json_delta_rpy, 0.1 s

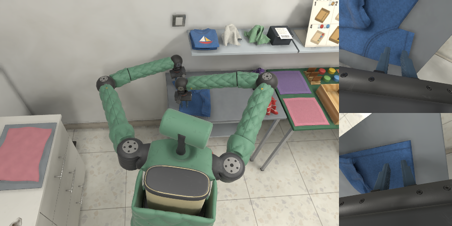R 619 14 782, 0 -16 -99, 0 99 -16, 24. L 846 78 780, 7 -15 -99, -40 90 -16, 24. Base. Camera -488 7 2120, 61 6 -79, 14 -99 3

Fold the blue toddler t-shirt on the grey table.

{"right": {"position": {"x": -1.3, "y": 5.2, "z": -8.3}, "rotation": {"roll": 2.7, "pitch": 0.2, "yaw": 0.0}}, "left": {"position": {"x": -0.4, "y": 5.3, "z": -8.1}, "rotation": {"roll": 2.0, "pitch": 1.2, "yaw": 2.1}}}
